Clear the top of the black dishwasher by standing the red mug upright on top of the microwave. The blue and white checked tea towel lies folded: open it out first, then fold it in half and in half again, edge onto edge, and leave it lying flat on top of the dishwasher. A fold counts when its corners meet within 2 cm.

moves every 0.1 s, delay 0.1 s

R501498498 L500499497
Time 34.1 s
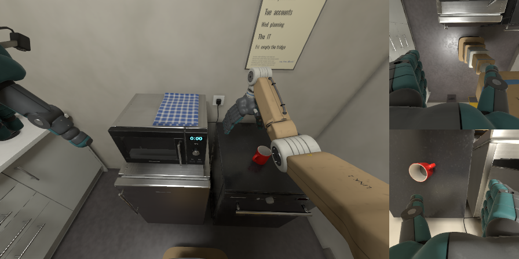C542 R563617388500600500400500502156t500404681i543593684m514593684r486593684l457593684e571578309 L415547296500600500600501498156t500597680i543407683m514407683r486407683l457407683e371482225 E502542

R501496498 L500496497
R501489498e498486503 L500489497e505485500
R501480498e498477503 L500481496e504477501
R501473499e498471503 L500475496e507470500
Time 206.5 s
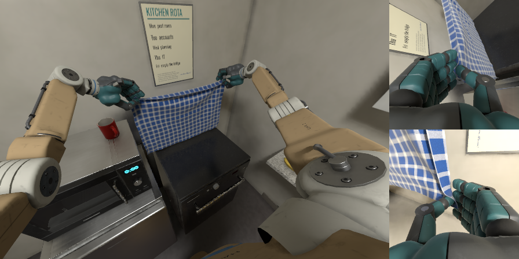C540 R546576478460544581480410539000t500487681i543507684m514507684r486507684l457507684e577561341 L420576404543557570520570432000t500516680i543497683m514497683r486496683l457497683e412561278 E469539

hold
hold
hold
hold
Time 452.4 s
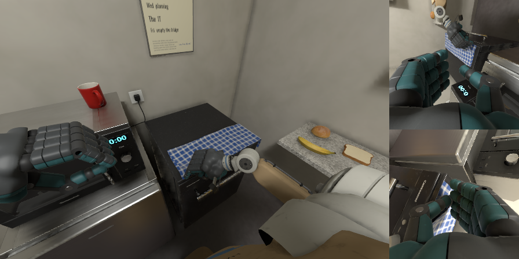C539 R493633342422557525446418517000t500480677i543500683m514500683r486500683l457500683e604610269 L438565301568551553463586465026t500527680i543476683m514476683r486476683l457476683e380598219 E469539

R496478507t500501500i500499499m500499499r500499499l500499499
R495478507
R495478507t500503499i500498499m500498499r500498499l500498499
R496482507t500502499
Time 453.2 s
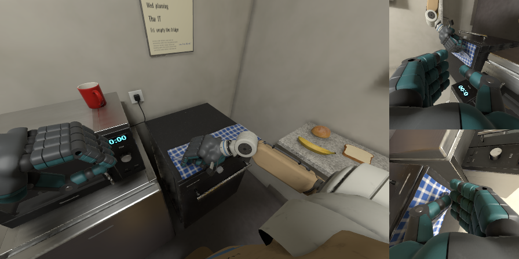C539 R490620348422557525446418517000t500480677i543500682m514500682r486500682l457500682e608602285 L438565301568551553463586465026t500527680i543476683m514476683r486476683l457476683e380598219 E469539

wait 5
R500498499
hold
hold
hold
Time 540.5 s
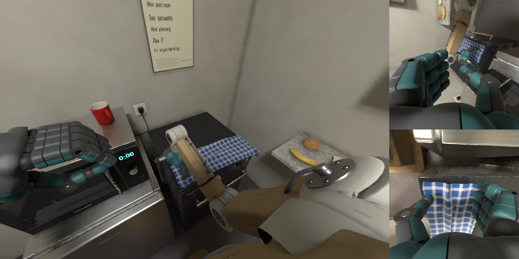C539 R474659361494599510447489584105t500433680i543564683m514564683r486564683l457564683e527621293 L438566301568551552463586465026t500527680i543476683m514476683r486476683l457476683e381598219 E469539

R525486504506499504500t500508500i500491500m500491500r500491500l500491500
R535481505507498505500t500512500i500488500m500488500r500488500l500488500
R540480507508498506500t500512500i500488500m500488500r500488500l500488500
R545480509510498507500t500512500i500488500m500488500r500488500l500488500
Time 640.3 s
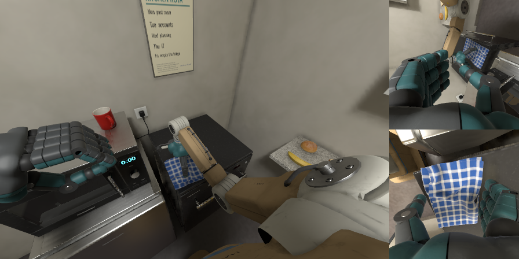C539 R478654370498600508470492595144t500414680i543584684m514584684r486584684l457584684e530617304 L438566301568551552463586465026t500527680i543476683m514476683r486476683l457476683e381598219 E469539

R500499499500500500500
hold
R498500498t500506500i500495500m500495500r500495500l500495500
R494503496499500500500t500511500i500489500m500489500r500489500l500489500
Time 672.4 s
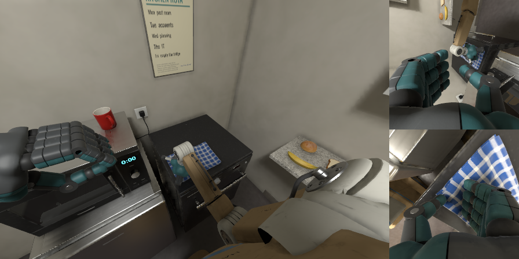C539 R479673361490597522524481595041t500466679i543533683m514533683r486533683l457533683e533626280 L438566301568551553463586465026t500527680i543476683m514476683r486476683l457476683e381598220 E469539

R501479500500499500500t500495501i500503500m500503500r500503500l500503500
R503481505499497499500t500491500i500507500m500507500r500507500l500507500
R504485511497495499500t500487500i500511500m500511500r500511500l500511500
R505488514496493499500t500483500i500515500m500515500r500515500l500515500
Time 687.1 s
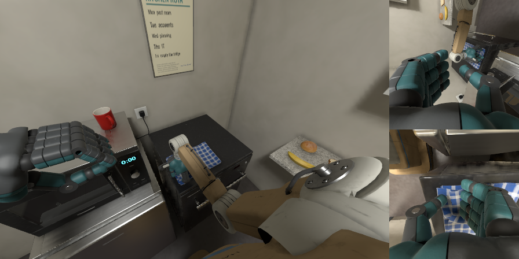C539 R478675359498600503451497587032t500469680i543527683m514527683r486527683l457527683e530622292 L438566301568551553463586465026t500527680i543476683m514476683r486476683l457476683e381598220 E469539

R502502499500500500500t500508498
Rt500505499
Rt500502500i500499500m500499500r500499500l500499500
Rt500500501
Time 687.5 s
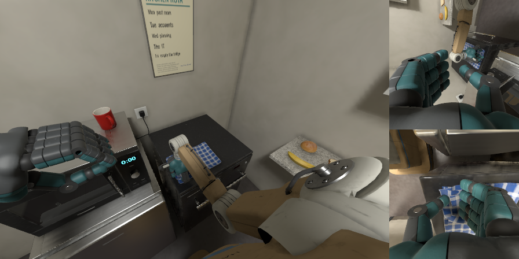C539 R478676359498600503451497587023t500475678i543524682m514524682r486524682l457524682e530622292 L438566301568551553463586465026t500527680i543476683m514476683r486476683l457476683e381598219 E469539

Rt500498501i500500501m500500501r500500501l500500501
hold
R502501499499500499500t500498501
R501499499496500498500t500497501i500501500m500501500r500501500l500501500
R501497500493500496500t500495501i500503500m500503500r500503500l500503500
R501497499491500495500t500495501i500504500m500504500r500504500l500504500
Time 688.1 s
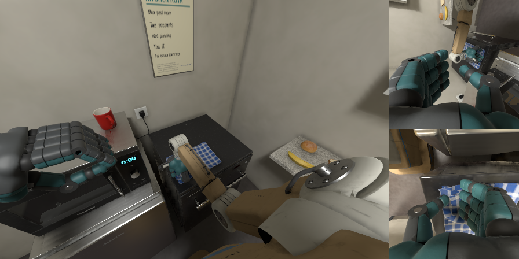C539 R478675359500600501451499587025t500474679i543525683m514525683r486525683l457525683e529621294 L438566301568551553463586465026t500527680i543476683m514476683r486476683l457476683e381598220 E469539

R502497498492500496500
R503498496495500498500t500497501
R504499494498500499500m500502501
R505499493499500499500
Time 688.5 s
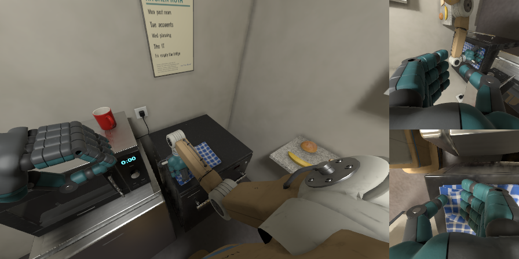C539 R478674358505599490451511587032t500470680i543528683m514528683r486528683l457528683e527618299 L438566301568551553463586465026t500527680i543476683m514476683r486476683l457476683e381598219 E469539

R505499493
R505500494
R504500494
hold
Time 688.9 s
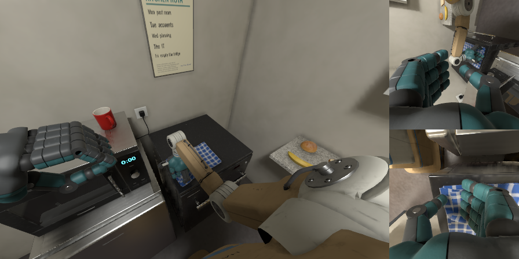C539 R480674356506599490451512587033t500469680i543529683m514529683r486529683l457529683e527619298 L438566301568551553463586465026t500527680i543476683m514476683r486476683l457476683e381598219 E469539

hold
hold
R502495499
R502489499t500496500i500503500m500503501r500503500l500503500
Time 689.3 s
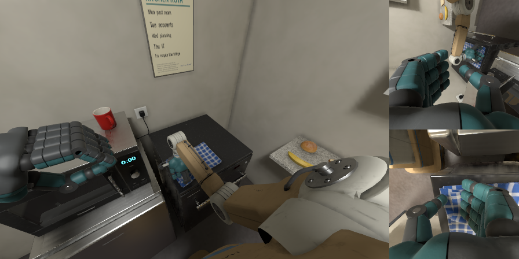C539 R480674355506599490451512587033t500469680i543529683m514529683r486529683l457529683e528619297 L438566301568551553463586465026t500527680i543476683m514476683r486476683l457476683e381598219 E469539

R502484502501500503500m500504501
R502482505502501505500t500497500m500503500
R503485509502501505500t500493500i500506500m500507500r500506500l500506500
R501489511502501504500t500488500i500511500m500511500r500511500l500511500
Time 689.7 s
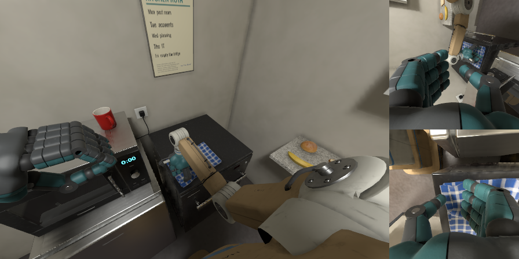C539 R481668357501600491452508587040t500466681i543532683m514532683r486532683l457532683e530620298 L438566301568551552463586465026t500527680i543476683m514476683r486476683l457476683e381598219 E469539

R500491512502501503500t500483500i500516500m500516500r500516500l500516500
R500492512501502503500t500481500i500518500m500518500r500518500l500518500
R501492511501502503500t500480500i500518500m500518500r500518500l500518500
R502492511502501503500t500479500i500518500m500518500r500518500l500518500
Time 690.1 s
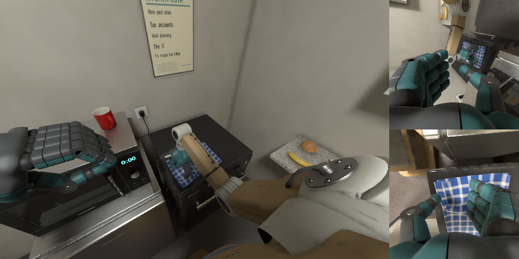C539 R480665362496600494453504588073t500450681i543549684m514549684r486549684l457549684e533618302 L438566301568551553463586465026t500527680i543476683m514476683r486476683l457476683e381598219 E469539

R501491511502501503500t500479500i500518500m500518500r500518500l500518500
R501491511502502503500t500478499i500518500m500518500r500518500l500518500
R501491511502502503500t500480499i500518500m500518500r500518500l500518500
R501492510501501503500t500485499
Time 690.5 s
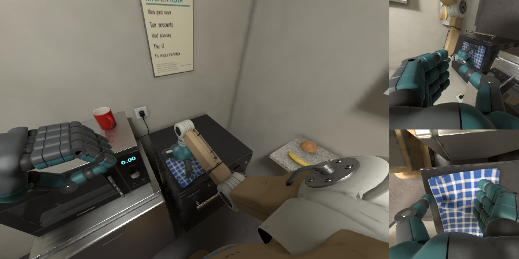C539 R480662367492600496455500589117t500428681i543571684m514571684r486571684l457571684e535617305 L438566301568551553463586465026t500527680i543476683m514476683r486476683l457476683e381598219 E469539

R500495506
hold
hold
R501498499t500498500
Rt500503500i500498500m500498500r500498500l500498500
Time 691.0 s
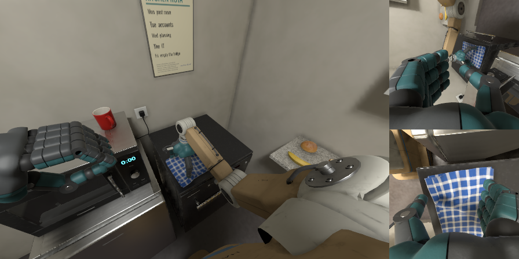C539 R480661370490599497456498590138t500417680i543580684m514580684r486580684l457580684e536616308 L438566301568551552463586465026t500527680i543476683m514476683r486476683l457476683e381598219 E469539

R501498499501501500500t500509500i500492500m500492500r500492500l500492500
R501499498t500512500i500489500m500489500r500489500l500489500
R500499496500502499500t500512500i500489500m500489500r500489500l500489500
R500499494499504499500t500511500i500489500m500489500r500489500l500489500
R499499493500505499500t500511500i500489500m500489500r500489500l500489500
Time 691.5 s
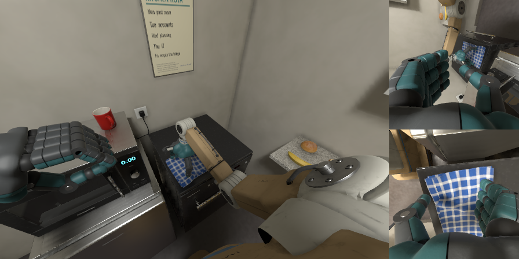C539 R480661369491600498457498590118t500426681i543570684m514570684r486570684l457570684e536616307 L438566301568551552463586465026t500527680i543476683m514476683r486476683l457476683e381598219 E469539

R499500492500505499500t500511500i500489500m500489500r500489500l500489500
R499500491500506499500t500511500i500489500m500489500r500489500l500489500
R499501491500506499500t500511500i500489500m500489500r500489500l500489500
R499502490500507498500t500512500i500489500m500489500r500489500l500489500
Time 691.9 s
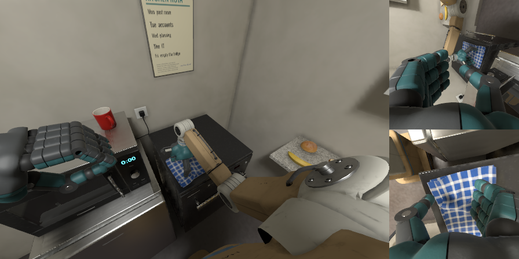C539 R479661366492600498465499594094t500437681i543558684m514558684r486558684l457558684e535617304 L438566301568551552463586465026t500527680i543476683m514476683r486476683l457476683e381598219 E469539

R499503489499507498500t500512500i500488500m500488500r500488500l500488500
R499503489499508498500t500512500i500488500m500488500r500488500l500488500
R499504489500508499500t500512500i500488500m500488500r500488500l500488500
R499505489500508499500t500512500i500494500m500494500r500494500l500494500
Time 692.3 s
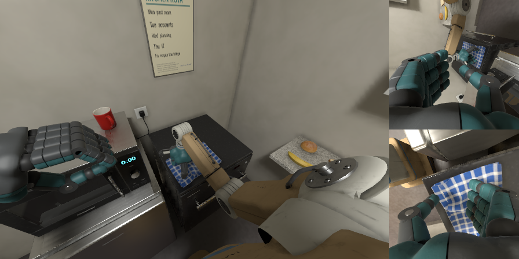C539 R479663362494600498475501597069t500449681i543544684m514544684r486544684l457544684e533619300 L438566301568551552463586465026t500527680i543476683m514476683r486476683l457476683e381598219 E469539

R499505489500508498500t500505500i500495500m500495500r500495500l500495500
R498506489500508498500t500505500
R498507489500508498500t500502499i500498499m500498499r500498499l500498499
R499507489499507498500t500506499i500497499m500497499r500497499l500497499
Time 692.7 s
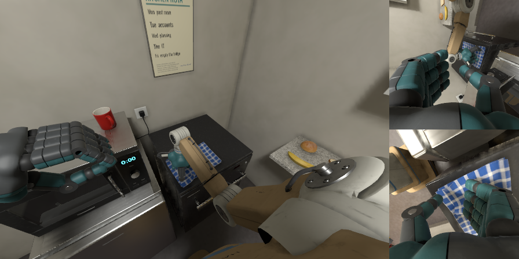C539 R478666358497600499487501599053t500458681i543536684m514536684r486536684l457536684e530621295 L438566301568551552463586465026t500527680i543476683m514476683r486476683l457476683e381598219 E469539

R499506491499506499500t500501500i500499500m500499500r500499500l500499500
R499506492500506499500t500503500i500499500m500499500r500499500l500499500
R500505492500506499500t500501500i500501500m500501500r500501500l500501500
R500504493500505499500
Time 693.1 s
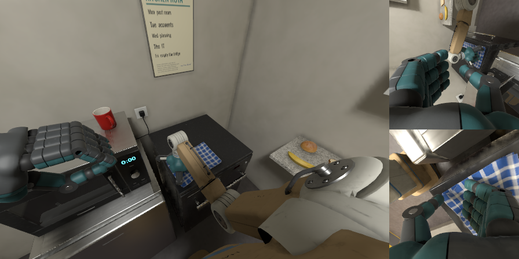C539 R477669354499600498498502600048t500460680i543535684m514535684r486535684l457535684e528622291 L438566301568551552463586465026t500527680i543476683m514476683r486476683l457476683e381598219 E469539

R500503494500503499500
R500502496500502500500
R501501497500502500500
hold
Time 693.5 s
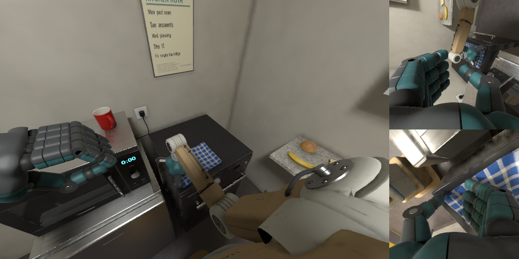C539 R477671352500600498503502600048t500461680i543535683m514535683r486535683l457535683e527623289 L438566301568551553463586465026t500527680i543476683m514476683r486476683l457476683e381598219 E469539

hold
hold
R501503500
R501506500
R502506499
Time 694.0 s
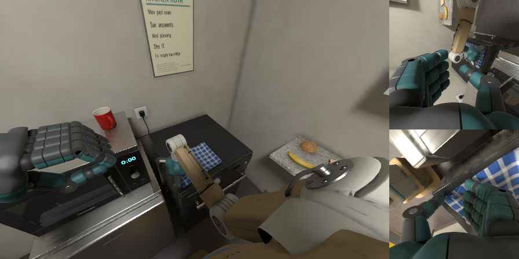C539 R477672352500600498504502600048t500461680i543535683m514535683r486535683l457535683e527623288 L438566301568551553463586465026t500527680i543476683m514476683r486476683l457476683e381598219 E469539

R502505499
R501503499
R501502499
hold
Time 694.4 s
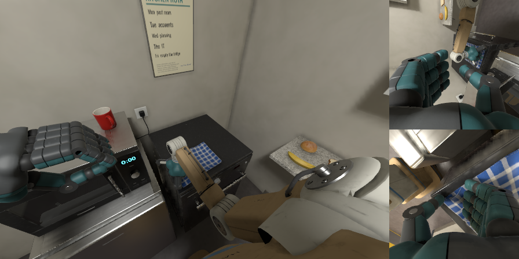C539 R477675352500600498504502600048t500461680i543535683m514535683r486535683l457535683e527623288 L438566301568551553463586465026t500527680i543476683m514476683r486476683l457476683e381598219 E469539

hold
hold
R501499500t500503500i500498500m500498500r500498500l500498500
R501498502501500500500i500499500m500499500r500499500l500499500
R501498503t500510498i500496499m500496499r500496499l500496499
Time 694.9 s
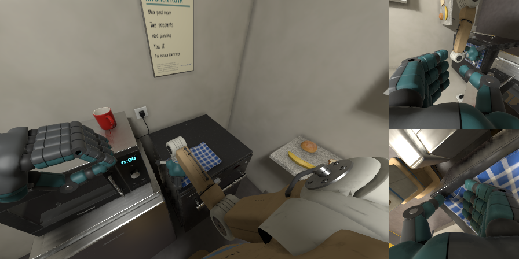C539 R477675352500600498504502600047t500462680i543535683m514535683r486535683l457535683e527623288 L438566301568551553463586465026t500527680i543476683m514476683r486476683l457476683e381598219 E469539

R501499502t500504500i500496500m500496500r500496500l500496500
R501499502t500504500i500496500m500496500r500496500l500496500
R502498503499500500500t500503501i500496501m500496501r500496501l500496501
R502498503496500500500t500504501i500496501m500496501r500496501l500496501
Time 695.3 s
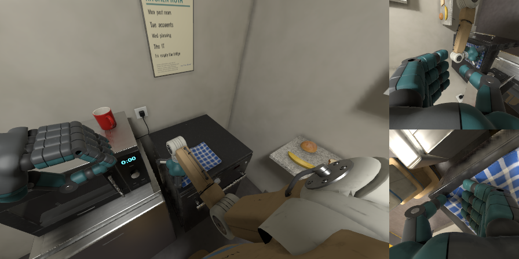C539 R477675353500600499504501600038t500467680i543530683m514530683r486530683l457530683e527623289 L438566301568551553463586465026t500527680i543476683m514476683r486476683l457476683e381598219 E469539

R501497503493500501500t500504500i500496500m500496500r500496500l500496500
R501497504491500501500t500505500i500495500m500495500r500495500l500495500
R502497504491500501500t500507498i500497499m500497499r500497499l500497499
R502498502496500500500t500515495i500494498m500494498r500494498l500494498
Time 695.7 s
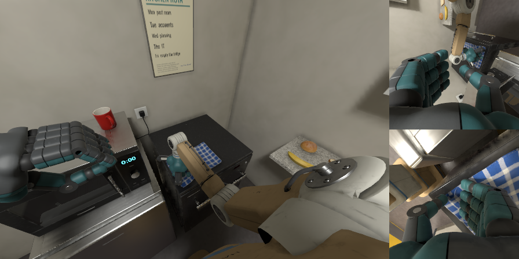C539 R477674355500599489504511599028t500471680i543525683m514525683r486525683l457525683e528620296 L438566301568551553463586465026t500527680i543476683m514476683r486476683l457476683e381598219 E469539

R502499501502500500500t500522491i500491497m500491497r500491497l500491497
R501500500505500500500t500519493
R501500500506500500500i500493499m500493499r500493499l500493499
Rt500507498i500495499m500495499r500495499l500495499
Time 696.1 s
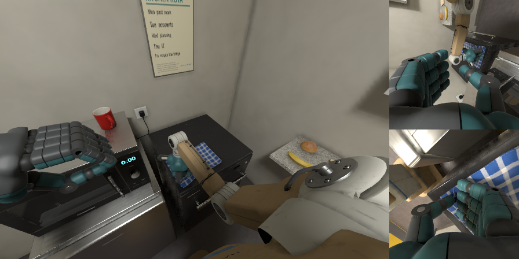C539 R477675356500600491504509599002t500489674i543517681m514517681r486517681l457517681e529620297 L438566301568551553463586465026t500527680i543476683m514476683r486476683l457476683e381598219 E469539

R501499500502500500500t500503500i500496500m500496500r500496500l500496500
Rt500499502i500498501m500498501r500498501l500498501
Rt500497503i500500501m500500501r500500501l500500501
Rt500495503i500501501m500501501r500501501l500501501
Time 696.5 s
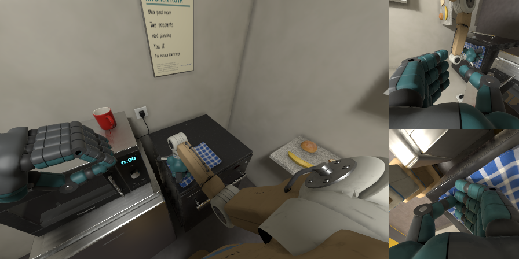C539 R477675356500600494504506600000t500492674i543513681m514513681r486513681l457513681e528620295 L438566301568551552463586465026t500527680i543476683m514476683r486476683l457476683e381598219 E469539

Rt500494504i500501501m500501501r500501501l500501501
Rt500494503i500502501m500502501r500502501l500502501
Rt500494503
Rt500495502i500501501m500501501r500501501l500501501
Rt500496502i500501501m500501501r500501501l500501501
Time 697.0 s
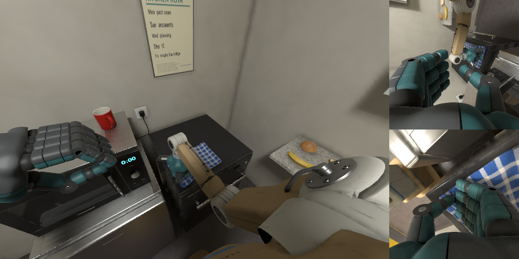C539 R477675356500600494504506600003t500486678i543515682m514515682r486515682l457515682e528620295 L438566301568551553463586465026t500527680i543476683m514476683r486476683l457476683e381598219 E469539

Rt500496502i500501501m500501501r500501501l500501501
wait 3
R501499500501500500500t500501500
R501499502503500500500t500504499i500498500m500498500r500498500l500498500
R501499502503500500500t500510496i500495499m500495499r500495499l500495499
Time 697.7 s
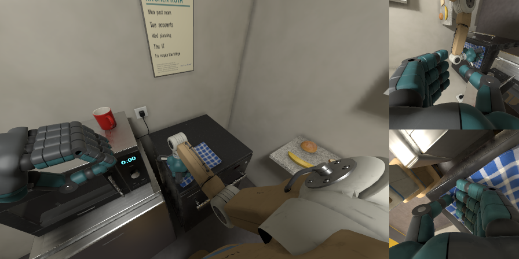C539 R477675356500600494504506600008t500482680i543516683m514516683r486516683l457516683e528621295 L438566301568551553463586465026t500527680i543476683m514476683r486476683l457476683e381598219 E469539

R501499502503500500500t500517492i500492497m500492497r500492497l500492497
Rt500518491i500492497m500492497r500492497l500492497
Ri500493498m500493498r500493498l500493498
R501496499t500510496
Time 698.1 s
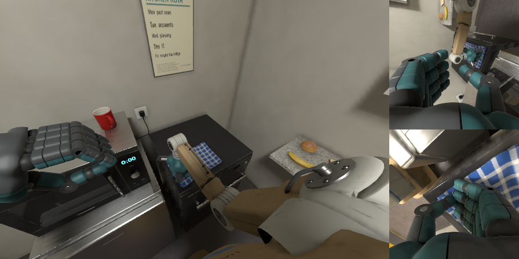C539 R477675357500600498504502600000t500493675i543510681m514510681r486510681l457510681e528621293 L438566301568551552463586465026t500527680i543476683m514476683r486476683l457476683e381598219 E469539

R501494499
Rt500510496
R501497500t500511495i500495498m500495498r500495498l500495498
Ri500494498m500494498r500494498
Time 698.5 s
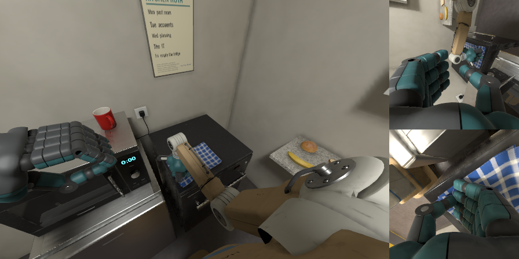C539 R477674357500600498504502600000t500493675i543509682m514509682r486509682l457509682e528621293 L438566301568551553463586465026t500527680i543476683m514476683r486476683l457476683e381598219 E469539

Rl500494498
hold
hold
R502498497
R503498495t500511495
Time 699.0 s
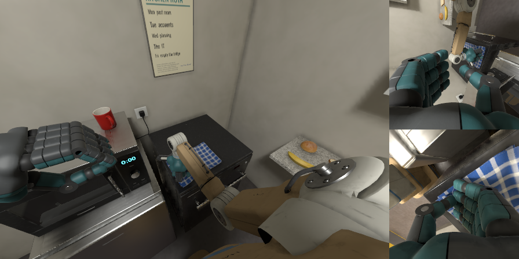C539 R477674357500600498504502600000t500494676i543509682m514509682r486509682l457509682e528621294 L438566301568551553463586465026t500527680i543476683m514476683r486476683l457476683e381598219 E469539

R503499494
R503499495
R503499495
R503499495
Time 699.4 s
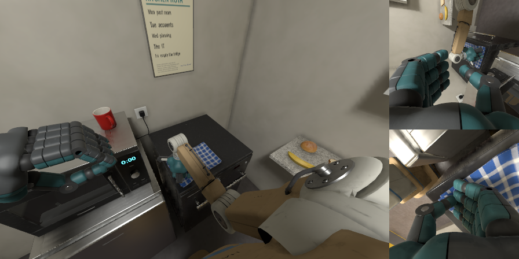C539 R478674355500600498504502600000t500494676i543509682m514509682r486509682l457509682e529622292 L438566301568551552463586465026t500527680i543476683m514476683r486476683l457476683e381598219 E469539

hold
hold
R501498499
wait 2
R502499498
R503499496
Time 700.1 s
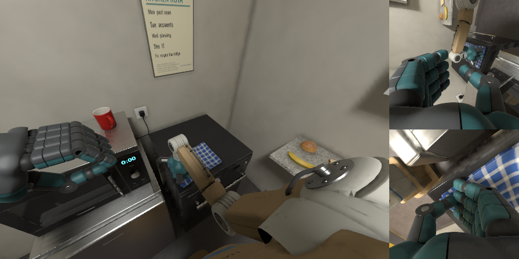C539 R478674354500600498504502600000t500494676i543509682m514509682r486509682l457509682e529622291 L438566301568551553463586465026t500527680i543476683m514476683r486476683l457476683e381598219 E469539

R504498495
R504498494
R504499494
R504499494
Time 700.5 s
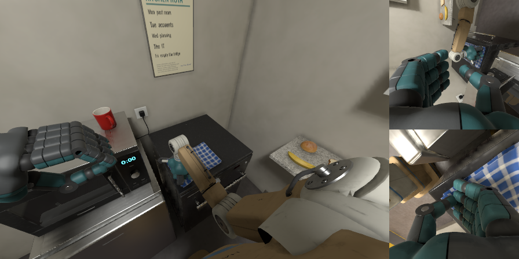C539 R479673353500600498504502600000t500494676i543509682m514509682r486509682l457509682e529623289 L438566301568551552463586465026t500527680i543476683m514476683r486476683l457476683e381598219 E469539

R503499495
R503499495
hold
hold
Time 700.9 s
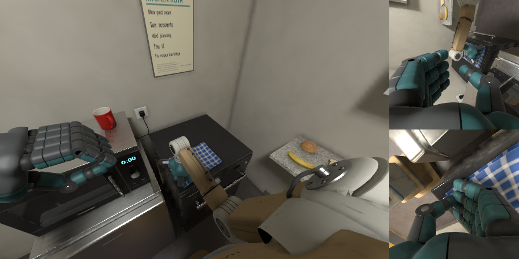C539 R480674351500600498504502600000t500494676i543509682m514509682r486509682l457509682e530624287 L438566301568551552463586465026t500527680i543476683m514476683r486476683l457476683e381598219 E469539

hold
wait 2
R501498497
R501498495
R501499495
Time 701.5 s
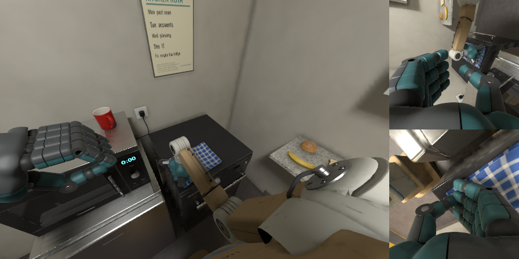C539 R481674350500600498504502600000t500494676i543509682m514509682r486509682l457509682e530624286 L438566301568551552463586465026t500527680i543476683m514476683r486476683l457476683e381598219 E469539

R501499496
R501499496
hold
R501499498
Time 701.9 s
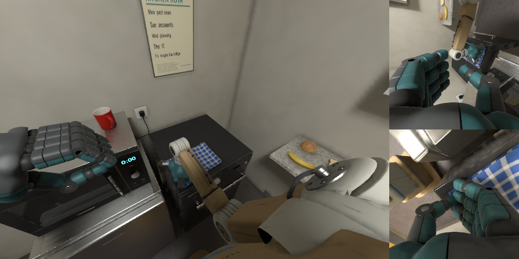C539 R481674349500600498504502600000t500494676i543509682m514509682r486509682l457509682e530624284 L438566301568551553463586465026t500527680i543476683m514476683r486476683l457476683e381598219 E469539

hold
R501500497t500506498i500497499m500497499r500497499l500497499
R501500496500500501500t500496502i500502500m500502500r500502500l500502500
R501499496t500486504i500509501m500509501r500509501l500509501
R501498496500500501500t500488504i500505501m500505501r500506501l500505501
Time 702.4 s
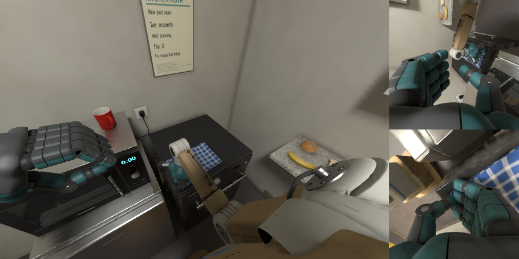C539 R481674348499600498504502600000t500493676i543510682m514510682r486510682l457509682e530625283 L438566301568551553463586465026t500527680i543476683m514476683r486476683l457476683e381598219 E469539

R501498496500500501500t500485503i500509501m500509501r500509501l500509501
R501499496500500501500t500493502i500503501m500503501r500503501l500503501
R501499496500500501500t500491501i500507500m500507500r500507500l500507500
R501499496500500502500t500497500i500502500m500502500r500502500l500502500
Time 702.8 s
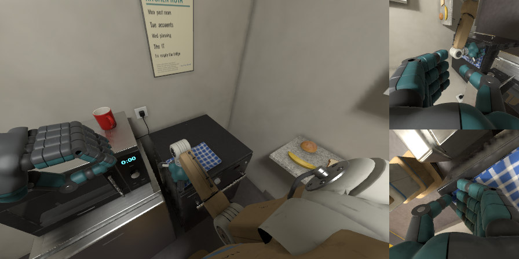C539 R481674346498600498504502600012t500480680i543518684m514518684r486518684l457518684e530625282 L438566301568551553463586465026t500527680i543476683m514476683r486476683l457476683e381598219 E469539

R501498496t500492500i500507500m500507500r500507500l500507500
R502498496500500501500t500497500i500502500m500502500r500502500l500502500
R502499496500500501500t500493500i500507500m500507500r500507500l500507500
R501499496t500497500i500502500m500502500r500502500l500502500
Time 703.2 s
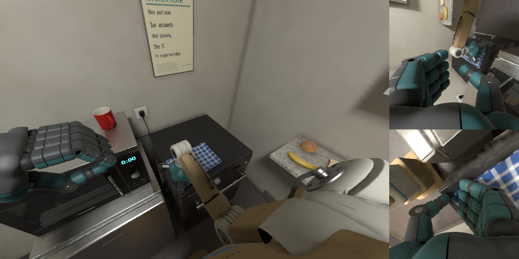C539 R480674345496600498504502600023t500474680i543523684m514523684r486523684l457523684e531626280 L438566301568551552463586465026t500527680i543476683m514476683r486476683l457476683e381598219 E469539

R501499497500500501500t500493500i500507500m500507500r500507500l500507500
R501498497t500497500i500502500m500502500r500502500l500502500
R501499496500500501500t500493500i500506500m500506500r500506500l500506500
R501499496500500502500t500497500i500501500m500501500r500501500l500501500
